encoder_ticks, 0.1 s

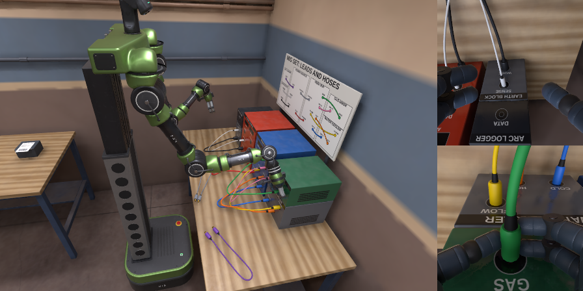R joints 6 21 83 -36 -83 -99, 651 -335 210, 25 3 -97, -10 99 0, 10, tips 0 -14 129, 12 13 130, -12 13 130. L joints 35 5 118 -14 -81 -133, 480 493 292, 34 -7 -94, 21 98 0, 60, tips 0 39 137, 12 -38 138, -12 -38 138. Torso joints 754. Base. Camera 144 -1079 1061, 20 80 -56, 98 -21 4
2113,2286,2997,1634,1105,924,10,0,-14,129,12,13,130,-12,13,130,2449,2105,3393,1885,1124,535,60,0,39,137,12,-38,138,-12,-38,138,754,0,0,2048

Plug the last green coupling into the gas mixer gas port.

2113,2290,2991,1634,1106,925,0,0,-8,126,12,7,126,-12,7,127,2448,2106,3391,1884,1124,536,60,0,38,137,12,-37,138,-12,-37,138,754,0,0,2048
